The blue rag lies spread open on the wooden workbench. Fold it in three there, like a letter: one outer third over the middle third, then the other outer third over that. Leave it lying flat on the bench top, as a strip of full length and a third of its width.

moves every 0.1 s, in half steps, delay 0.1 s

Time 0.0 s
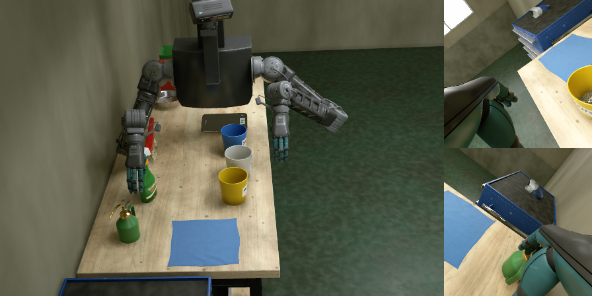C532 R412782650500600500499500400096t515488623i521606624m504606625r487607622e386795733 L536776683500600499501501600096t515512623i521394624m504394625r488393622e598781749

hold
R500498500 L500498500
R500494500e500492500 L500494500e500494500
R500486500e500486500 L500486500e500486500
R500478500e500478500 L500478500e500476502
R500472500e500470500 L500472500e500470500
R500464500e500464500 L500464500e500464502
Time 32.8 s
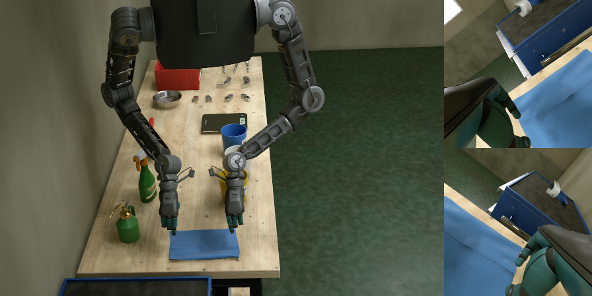C532 R443809620500600500500500400019t514523624i515571625m506543574r490540566e390717705 L492809619500600500500500600019t515477624i515430626m506457574r490460566e563724689

R501500514500500502500e502496510 L501500514
hold
hold
hold
hold
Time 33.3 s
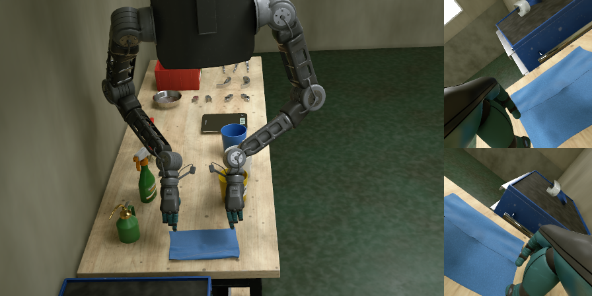C532 R443809622500600500500500400019t514523624i515571625m506543574r490540566e391717706 L492809620500600500500500600019t515477624i515430626m506457574r490460566e564724691

R496524502 L494524506500498500500
R492546504500498500500 L489546513
R490552506500496500500 L487552517500496500500
R492544504500496500500 L489544515
R496534502 L494534508
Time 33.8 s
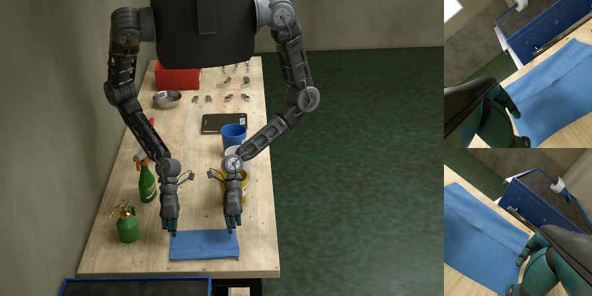C532 R441820623499600500502500400019t514523624i515571625m506543574r490540566e393719704 L490819623500600500498500600019t515477624i515430626m506457574r490460566e557726691

R498524500 L496524504
R502512500 L500512500
R500510502t502504500i500497500 Lt500499500i500501500
R498510500t502506499r500500499 L500506500t501495499i501504499r500500499
R498510498t503510499i501493499m500500497r500500497 L502506496t501490498i501508498m500500497r500500497
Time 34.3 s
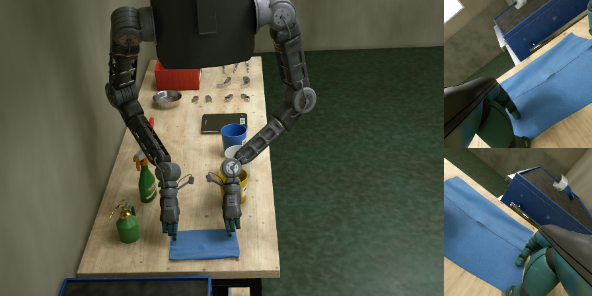C532 R441821622500600500502500400020t513521624i515570625m506543574r490540566e394719703 L490821623500600500498500600018t515477624i515432625m506457574r490460566e556726691

R498510496t503514498i501490498 L502506494t501487498i501510498
R498510496500500500500t502512498i501491498m500500497r500500497 L502506494m500500497r500500497
R498510492t502511498i501493498m500500497r500500497 L502504492i501505499m500500497r500500497
R497508486t502510498i500496499m500500497 L503504488t501494499i501504499m500500497
R499508488m500500497r500500497 L503504488t501494499i500504500m500500497r500500497
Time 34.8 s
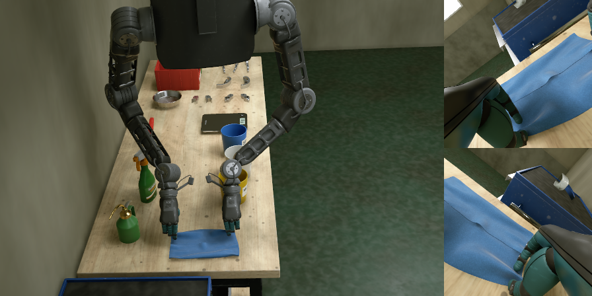C532 R441821621500600501502501400003t515533622i517559623m506543569r490540561e394720702 L489821621500600500498500600003t515467623i517442623m506457569r490460561e555726690

R500506490t501505499i500498500m500500497r500501497 L504504490t501494499i500503500m500500497r500500497
R498506492t501504500i500498500m500500497 L504504492i500503500m500500497
R498506492t501504500i500498500m500500497r500501497 L504502492t500495499i500503499m500500497r500499498
Rt501504500i500498500r500501498 L504502494t500496499r500499498
Rm500501498 Lt500496499i500502499m500499498
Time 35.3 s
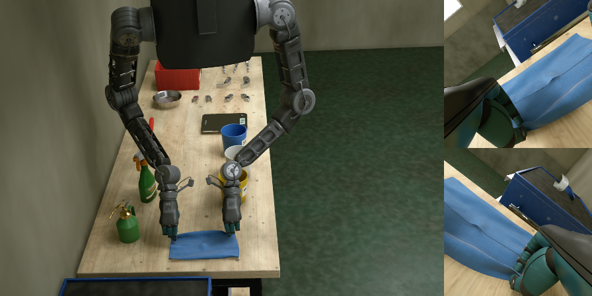C532 R441821619500600500502500400000t516538622i517555622m506543564r490542557e394720701 L490821619500600500498500600000t516462622i517447622m507457564r490459557e555726689

R498506498t500504500i500498500r500501499 Lt500496499i500502500r500499499
Ri500498500m500501499r500501499 Lm500499499
Ri500497499m500501499 Lt500496499m500499499r500498499
R498504498t501505499i501496499 L502500498t500495499i500503499
R498494494 L502490494
R497480486 L501478486
R501470478t500505499i500495499e481498487 L501468478t500494499i501504499e513496487
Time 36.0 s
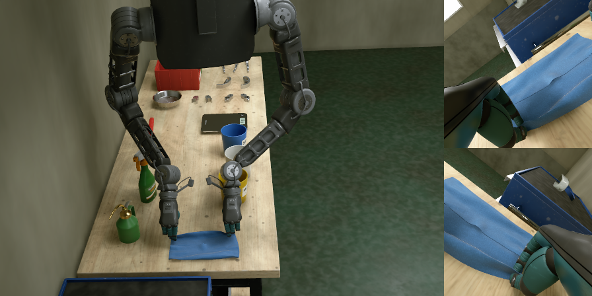C532 R441820618500600500502500400000t516540622i517555623m506545562r490543556e393720700 L490820618500600500498500600000t516462622i517447623m507455562r490457556e555726689

R501468474e481498485 L501468474e513496483
R501480480t500506498 L501480482
Rt501507498i501494498 Lt500494498i500506498
hold
Li501506498
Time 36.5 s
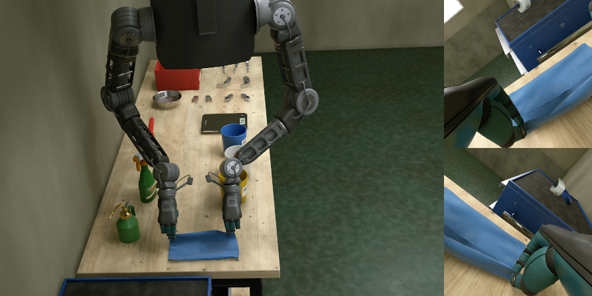C532 R441815614500600500502500400000t515540623i516555624m506545562r490543556e391720698 L490815615500600500498500600000t515461623i517446624m507455562r490457556e557726686

Ri501493498
L500500500
hold
Rt501508498
Ri501493497
hold
Rt501508497i501492497
hold
hold
hold
hold
hold
hold
hold
hold
hold
hold
hold
hold
hold
hold
hold
hold
hold
hold
hold
hold
hold
hold
Lt501494498
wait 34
R501502478 L501504474
R502504456 L502506448
R502506444 L501506436
